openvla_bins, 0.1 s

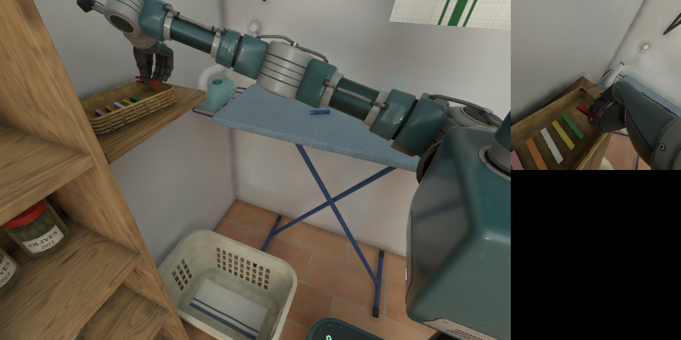R -289 -251 698, -27 67 69, 19 -66 73, 5, tips 15 34 125, 21 55 127, 4 54 125, -13 51 122, -28 50 109. Camera 1320, 0 -78 -63

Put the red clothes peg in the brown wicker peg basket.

126 129 131 128 131 128 0 128 128 128 128 128 128 128 128 128 128 128 128 128 128 128
